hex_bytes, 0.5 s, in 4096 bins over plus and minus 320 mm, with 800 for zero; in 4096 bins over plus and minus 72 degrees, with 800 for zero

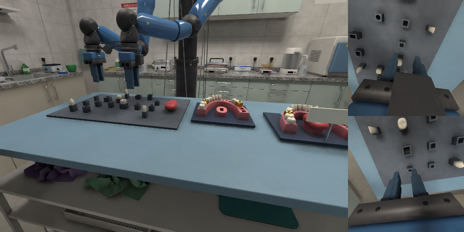R -369 133 796, 0 100 1, -22 1 -98, 27. L -164 131 647, -1 100 0, -22 0 -98, 37. Base. Camera 1151, 0 38 92, 100 0 0

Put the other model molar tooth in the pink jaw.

7FD8017FF8017FC800B787FD7FF80080080080099D7B5682800
